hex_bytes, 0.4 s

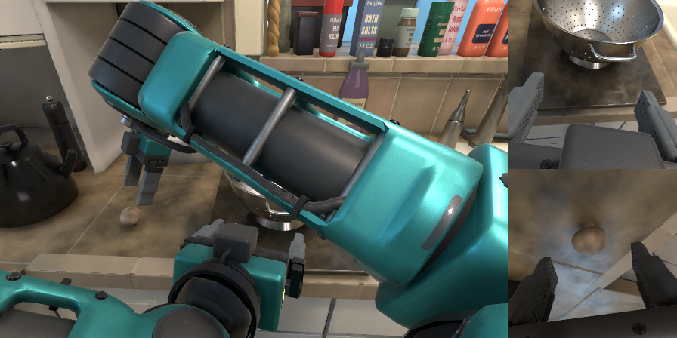R -238 328 451, -33 91 -26, 62 0 -79, 74. L 3 257 244, 23 41 88, 97 0 -25, 94. Head -42 32. Camera 1326, 0 53 85, 100 0 0

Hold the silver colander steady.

8157FCA9D8128137F7355800801800800800800000800800
